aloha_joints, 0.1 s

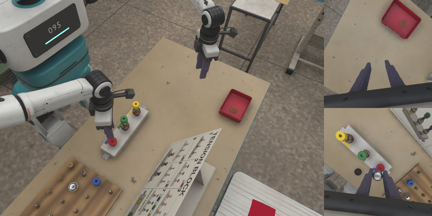R joints 110 25 -113 107 -76 72 36, 410 -83 102, 0 0 -100, 64 -77 0, 31. L joints 107 49 -111 79 103 -84 75, 534 338 130, 0 0 -100, 73 -68 0, 44. Torso joints 380. Base. Camera 801 -361 915, -30 48 -83, 82 58 3
[1.871, 0.849, -1.942, 1.387, 1.790, -1.470, 1.316, 0.34, 1.925, 0.438, -1.967, 1.874, -1.326, 1.260, 0.636, 0.24, 0.380, 0.000, 0.000, 0.000]

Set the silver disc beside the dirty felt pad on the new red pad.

[1.871, 0.848, -1.941, 1.386, 1.790, -1.470, 1.315, 0.34, 1.911, 0.439, -1.958, 1.848, -1.330, 1.270, 0.524, 0.20, 0.380, 0.000, 0.000, 0.000]
